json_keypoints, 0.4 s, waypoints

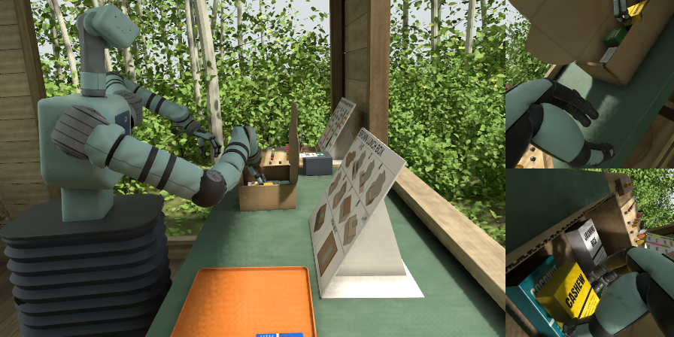R 497 125 64, 34 -4 -94, 9 100 -1, 42, tips 11 10 104, 18 65 106, 3 66 105. L 331 438 113, 16 -7 -99, -89 42 -17, 32, tips 13 -17 105, 17 -62 106, 4 -62 105. Base. Camera 363 -1159 434, 8 97 -24, 99 -10 -6
{"right": {"points": [456.4, 129.5, 177.1, 494.2, 94.0, 64.5, 500.1, 156.1, 64.1], "thumb": [11.3, 10.2, 104.3], "index": [17.7, 64.7, 105.5], "middle": [3.1, 65.6, 105.2]}, "left": {"points": [312.7, 447.2, 230.7, 308.2, 449.2, 108.0, 354.6, 427.5, 117.0], "thumb": [12.7, -17.1, 104.6], "index": [17.4, -61.6, 105.6], "middle": [3.7, -61.7, 105.1]}, "base": [0.0, 0.0, 0.000]}

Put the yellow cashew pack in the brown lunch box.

{"right": {"points": [456.3, 129.5, 171.0, 494.9, 101.4, 58.4, 499.4, 148.8, 58.2], "thumb": [12.2, 30.5, 100.5], "index": [17.0, 51.9, 103.2], "middle": [3.3, 58.9, 104.0]}, "left": {"points": [312.9, 448.2, 230.4, 307.9, 449.9, 107.6, 354.8, 427.8, 116.7], "thumb": [12.4, -18.1, 104.4], "index": [17.5, -61.6, 105.6], "middle": [3.7, -61.9, 105.8]}, "base": [0.0, -0.3, 0.000]}
